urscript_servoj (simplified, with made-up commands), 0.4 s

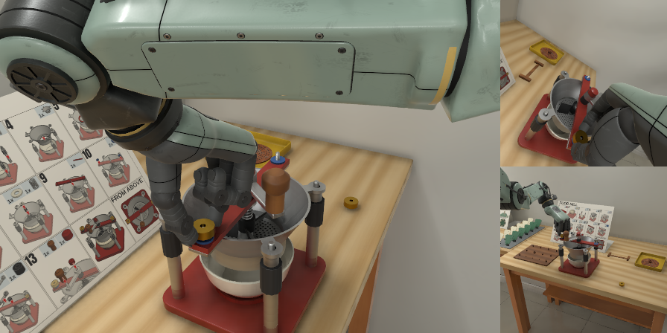R joints -27 43 45 -33 -105 115, 671 171 188, 0 0 -100, -3 -100 0, 10, tips 20 36 148, 21 76 150, 9 54 76, -14 51 67. Torso joints 840. Base. Camera 387 444 482, 54 -68 -50, -79 -61 -2
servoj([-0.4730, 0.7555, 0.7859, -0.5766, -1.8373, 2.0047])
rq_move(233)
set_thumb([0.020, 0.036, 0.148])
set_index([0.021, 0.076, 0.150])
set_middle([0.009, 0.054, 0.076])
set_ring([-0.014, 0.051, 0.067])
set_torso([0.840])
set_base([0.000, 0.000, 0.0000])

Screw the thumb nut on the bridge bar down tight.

servoj([-0.4838, 0.6568, 0.9682, -0.6263, -1.7949, 1.7866])
rq_move(226)
set_thumb([0.019, 0.033, 0.148])
set_index([0.021, 0.078, 0.149])
set_middle([0.008, 0.054, 0.076])
set_base([0.000, 0.000, -0.0002])
